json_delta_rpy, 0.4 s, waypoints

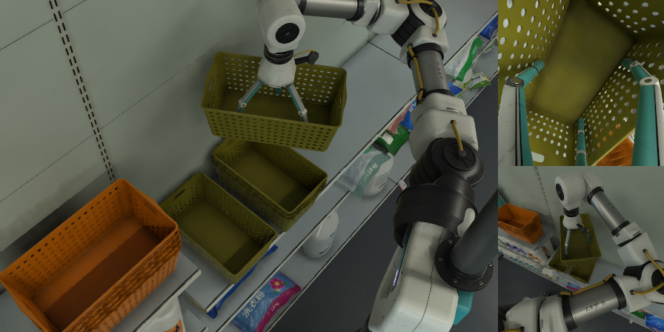R 401 -330 472, 0 -1 -100, -22 98 -1, 175, tips 0 -89 202, 83 48 199, -83 48 199. Base. Camera 162 447 1443, 20 -53 -82, -92 -39 2

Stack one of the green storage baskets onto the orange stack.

{"arm": {"position": {"x": 23.6, "y": 87.9, "z": 42.6}, "rotation": {"roll": 0.3, "pitch": -0.2, "yaw": 5.9}, "thumb": {"thumb_x": 0.0, "thumb_y": -28.3, "thumb_z": -11.7}, "index": {"index_x": 7.8, "index_y": 19.7, "index_z": -7.7}, "middle": {"middle_x": -7.8, "middle_y": 19.8, "middle_z": -7.8}}, "base": {"forward": 0.0, "left": -0.1, "turn_left": 0.0}}
